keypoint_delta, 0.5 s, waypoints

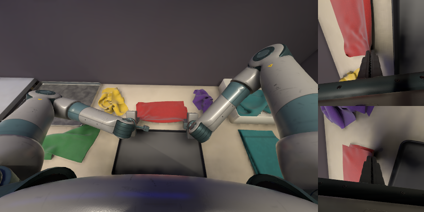R 172 650 329, 2 81 59, -2 59 -81, 2. L -137 650 341, 2 81 59, -3 59 -81, 2. Base. Camera 680, 0 83 57, 100 0 0

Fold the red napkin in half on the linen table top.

R501490505501505491501499498 L501490504500501499500507492 B500500500
